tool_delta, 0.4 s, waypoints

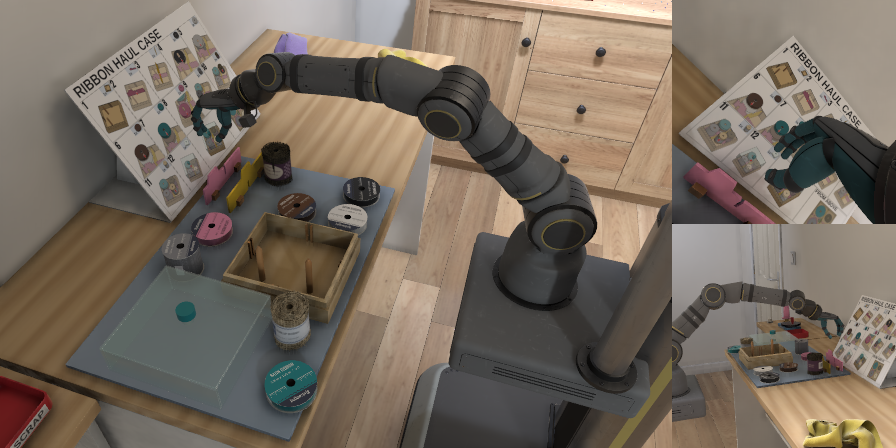R -244 611 930, -26 96 10, -89 -27 36, 24, tips 12 21 104, 20 57 106, 5 58 105. Base. Camera 749, 0 67 74, 100 0 0

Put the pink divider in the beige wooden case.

R498480556506500500499t500500500i500500500m500500500 B500500500
